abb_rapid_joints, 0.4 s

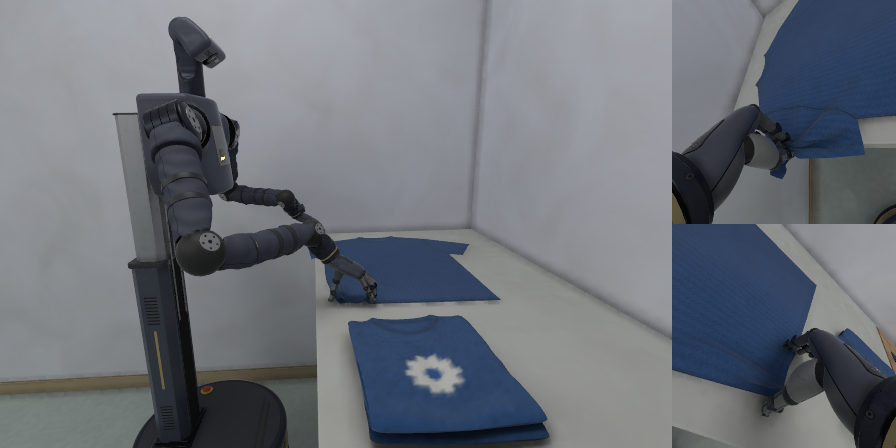R joints 19 39 -50 105 9 -64 55, 493 -180 15, 1 0 -100, 100 1 1, 96, tips 16 -10 124, 21 101 126, 4 104 125, -12 104 122, -28 100 105. L joints -17 43 -18 125 -2 -75 68, 377 315 33, 0 0 -100, -88 -48 0, 0, tips 15 -36 125, 22 -51 126, 6 -52 126, -12 -47 122, -27 -49 110. Torso joints 803. Base. Camera 408 -1102 447, 5 97 -23, 100 -5 -2
T_ROB_R: MoveAbsJ [19.5,38.5,-50.3,105.4,9.0,-64.0,55.3], vmax, fine, tool0;
T_ROB_R: g_MoveTo 96.0;
T_ROB_R: Set_thumb [15.6,-10.2,123.7];
T_ROB_R: Set_index [21.5,100.5,125.9];
T_ROB_R: Set_middle [4.0,103.6,125.0];
T_ROB_R: Set_ring [-12.4,103.6,121.8];
T_ROB_R: Set_little [-27.9,100.0,104.6];
T_ROB_L: MoveAbsJ [-16.8,43.1,-17.7,124.6,-1.6,-74.7,68.1], vmax, fine, tool0;
T_ROB_L: g_MoveTo 0.0;
T_ROB_L: Set_thumb [15.1,-36.4,125.1];
T_ROB_L: Set_index [22.0,-51.2,126.0];
T_ROB_L: Set_middle [5.6,-51.6,125.8];
T_ROB_L: Set_ring [-12.4,-47.1,122.0];
T_ROB_L: Set_little [-27.2,-49.3,109.7];
Set_torso [802.6];
Set_base [0.0,0.0,0.0];

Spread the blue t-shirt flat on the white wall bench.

T_ROB_R: MoveAbsJ [18.8,39.0,-50.3,106.1,9.2,-64.3,55.5], vmax, fine, tool0;
T_ROB_R: g_MoveTo 95.9;
T_ROB_R: Set_thumb [16.1,-11.0,123.9];
T_ROB_R: Set_index [20.5,103.2,124.7];
T_ROB_R: Set_middle [4.1,99.6,125.8];
T_ROB_R: Set_ring [-12.4,103.8,121.8];
T_ROB_R: Set_little [-28.4,102.2,103.3];
T_ROB_L: Set_thumb [19.8,-77.0,103.3];
T_ROB_L: Set_index [18.9,-29.2,115.3];
T_ROB_L: Set_middle [5.0,-40.6,119.7];
T_ROB_L: Set_ring [-12.3,-47.0,121.9];
T_ROB_L: Set_little [-27.1,-49.2,109.7];
